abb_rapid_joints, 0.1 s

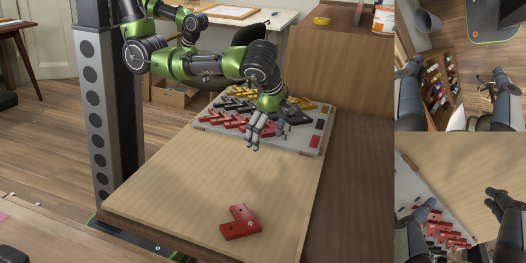R joints 9 12 92 38 -91 111, 562 -230 967, 0 0 -100, -43 -90 0, 92, tips 0 -55 145, 12 54 147, -12 54 147. L joints -11 -51 133 1 -106 -3, 136 202 917, 26 -10 -96, -94 22 -27, 126, tips 0 75 145, 12 -74 147, -12 -74 147. Torso joints 762. Base. Camera 713 -1052 1420, -35 81 -48, 91 41 3
T_ROB_R: MoveAbsJ [9.3,12.1,91.7,38.3,-90.8,111.1], vmax, fine, tool0;
T_ROB_R: g_MoveTo 92.0;
T_ROB_R: Set_thumb [0.0,-55.1,145.4];
T_ROB_R: Set_index [11.5,53.8,146.9];
T_ROB_R: Set_middle [-11.5,54.2,147.0];
T_ROB_L: MoveAbsJ [-11.0,-50.9,132.6,0.7,-105.9,-3.1], vmax, fine, tool0;
T_ROB_L: g_MoveTo 126.1;
T_ROB_L: Set_thumb [0.0,75.2,145.4];
T_ROB_L: Set_index [11.5,-74.1,146.5];
T_ROB_L: Set_middle [-11.5,-74.1,146.5];
Set_torso [761.8];
Set_base [0.0,0.0,0.0];

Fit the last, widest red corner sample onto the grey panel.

T_ROB_R: MoveAbsJ [17.4,15.8,86.8,39.5,-94.8,104.1], vmax, fine, tool0;
T_ROB_R: g_MoveTo 92.3;
T_ROB_R: Set_thumb [0.0,-54.9,145.4];
T_ROB_R: Set_index [11.5,54.8,146.7];
T_ROB_R: Set_middle [-11.5,54.7,146.9];
T_ROB_L: MoveAbsJ [-11.1,-50.9,132.6,0.7,-106.0,-3.0], vmax, fine, tool0;
Set_base [-0.1,0.1,0.0];
